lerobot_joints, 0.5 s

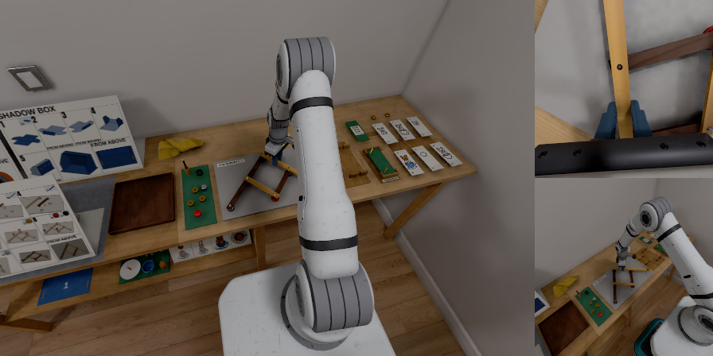R joints 6 51 97 0 32 133, 619 -63 54, 0 0 -100, -65 76 0, 19. Torso joints 580. Base. Head -14 53. Camera -4 132 803, 58 -14 -80, -24 -97 0
{"j1.pos": 6.4, "j2.pos": 51.0, "j3.pos": 97.1, "j4.pos": -0.3, "j5.pos": 32.0, "j6.pos": 133.0, "grip.pos": 17, "t1.pos": 579.7, "forward.pos": 0.0, "left.pos": 0.0, "turn_left.pos": 0.0, "pan.pos": -13.9, "tilt.pos": 53.0}

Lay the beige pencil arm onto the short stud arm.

{"j1.pos": 6.4, "j2.pos": 52.0, "j3.pos": 96.7, "j4.pos": -0.3, "j5.pos": 31.5, "j6.pos": 133.0, "grip.pos": 0, "t1.pos": 579.8, "forward.pos": 0.0, "left.pos": 0.0, "turn_left.pos": 0.0, "pan.pos": -13.9, "tilt.pos": 53.0}
